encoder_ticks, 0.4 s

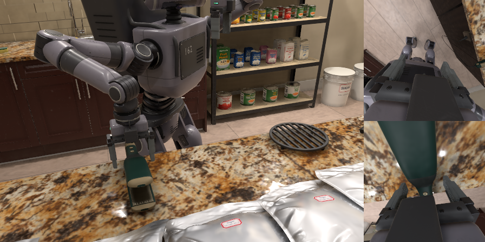R joints 49 120 -63 115 -76 73 -137, 234 -548 37, 0 0 -100, -71 -71 0, 94. L joints 121 1 -68 87 -58 111 -81, 278 -30 293, 0 0 -100, 0 -100 0, 94. Torso joints 359. Camera 711 -1080 506, -45 77 -45, 87 49 -4
2601,3413,1336,3356,1181,2879,487,94,3428,2055,1275,3036,1392,3307,1122,94,359

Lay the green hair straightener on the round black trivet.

2590,3398,1302,3356,1159,2837,494,94,3428,2055,1275,3036,1392,3307,1122,94,359
